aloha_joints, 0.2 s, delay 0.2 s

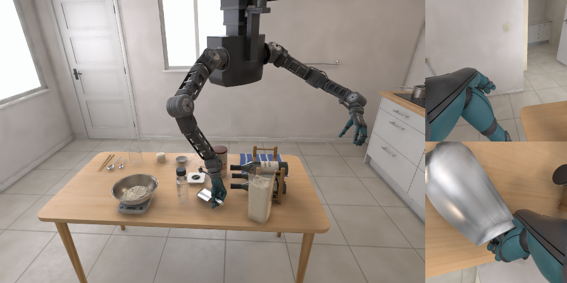R joints 40 57 -117 89 -15 -44 11, 319 -452 45, 50 -72 -48, 18 62 -76, 0, tips 16 52 121, 25 52 126, 5 40 119, -10 43 55. L joints 50 40 -58 74 95 -44 -13, 638 154 350, -11 -44 -89, -86 50 -14, 96, tips 15 12 123, 21 -106 124, 4 -106 125, -13 -107 122. Torso joints 652. Base. Camera 1103 -1053 889, -71 55 -44, 62 79 -2
[0.869, 0.694, -1.008, 1.289, 1.658, -0.761, -0.224, 1.00, 0.015, 0.012, 0.123, 0.021, -0.106, 0.124, 0.004, -0.106, 0.125, -0.013, -0.107, 0.122, 0.695, 1.003, -2.041, 1.547, -0.269, -0.776, 0.190, 0.00, 0.016, 0.052, 0.121, 0.025, 0.052, 0.126, 0.005, 0.040, 0.119, -0.010, 0.043, 0.055, 0.652, 0.000, 0.000, 0.000]

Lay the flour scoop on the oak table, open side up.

[0.869, 0.694, -1.008, 1.289, 1.659, -0.761, -0.224, 1.00, 0.015, 0.012, 0.123, 0.021, -0.106, 0.124, 0.004, -0.106, 0.125, -0.013, -0.107, 0.122, 0.671, 0.962, -2.033, 1.478, -0.265, -0.742, 0.204, 0.00, 0.028, 0.075, 0.107, 0.017, 0.027, 0.112, 0.005, 0.037, 0.117, -0.010, 0.043, 0.056, 0.652, 0.000, 0.000, 0.000]
